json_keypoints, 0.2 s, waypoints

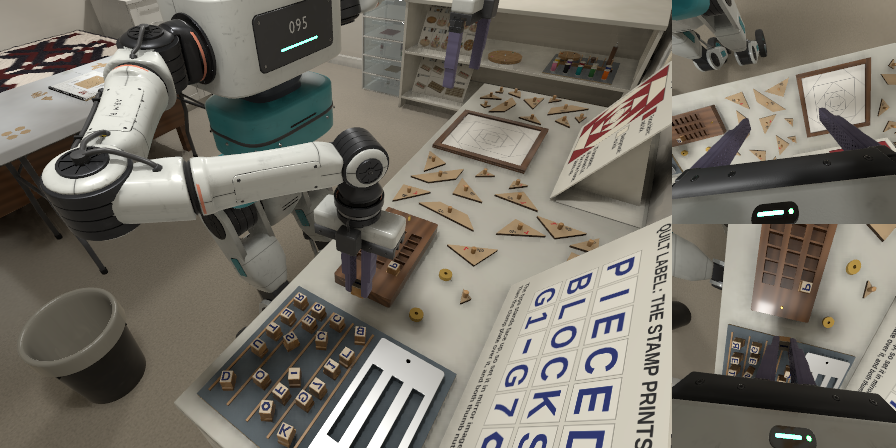R 443 -208 865, 0 0 -100, 98 19 0, 18. L 339 340 1037, 0 0 -100, 0 100 0, 128. Base. Camera 691 -540 1387, -49 56 -67, 77 63 -4
{"right": {"points": [443.4, -208.3, 984.6, 424.6, -212.1, 864.6, 462.1, -204.8, 864.6]}, "left": {"points": [339.2, 339.9, 1157.0, 339.0, 414.0, 1037.0, 339.3, 266.0, 1036.9]}, "base": [0.0, 0.0, 0.000]}

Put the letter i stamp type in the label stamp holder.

{"right": {"points": [444.0, -130.8, 984.6, 428.2, -133.4, 864.6, 459.8, -127.3, 864.6]}, "left": {"points": [339.7, 339.8, 1157.3, 339.7, 413.8, 1037.2, 339.9, 265.8, 1037.3]}, "base": [-0.4, 0.0, 0.000]}
